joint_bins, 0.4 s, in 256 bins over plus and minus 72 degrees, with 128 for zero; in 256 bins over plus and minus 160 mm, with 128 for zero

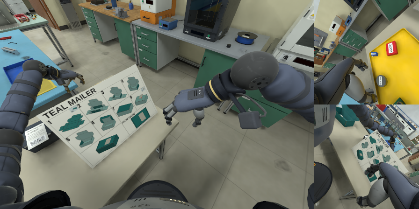R joints 75 48 -57 136 96 -76 5, 332 -70 253, 0 0 -100, 14 99 -1, 66, tips 15 6 125, 23 87 125, 7 87 125, -10 40 66, -21 39 59. L joints 45 50 -20 64 61 -66 -40, 645 518 104, 9 22 -97, -90 43 1, 78, tips 15 0 124, 24 -93 125, 7 -93 125, -10 -40 66, -22 -39 59. Torso joints 680. Base. Head 2 50. Camera 128 3 586, 64 3 -77, 4 -100 0

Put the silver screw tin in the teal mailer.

128 128 128 128 128 128 128 175 128 128 128 128 128 128 128 128 128 128 128 128 128 128 128 126 125 128 123 127 134 125 208 128 128 128 128 128 128 128 128 128 128 128 128 128 128 128 128 128 128 128 128 128
